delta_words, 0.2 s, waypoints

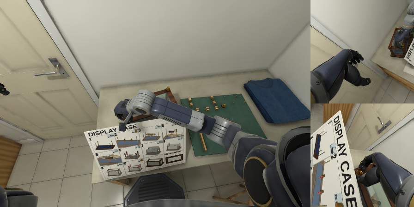R -141 591 301, 1 100 0, -87 1 49, 25, tips 15 27 124, 24 67 125, 7 67 126, -10 40 66, -21 39 59. L -457 318 209, 8 98 19, -36 21 -91, 66, tips 15 -6 125, 21 -87 125, 4 -87 125, -12 -88 122, -27 -89 109. Base. Head -9 56. Camera 1577, 0 83 55, 100 0 0

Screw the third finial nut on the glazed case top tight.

R ccw 26 close 1t499501500i500500500r500500500l500499499 L left 1 tipaway 0t500500500i500500500m500501500r500500500l500499500 B500500500 E501499
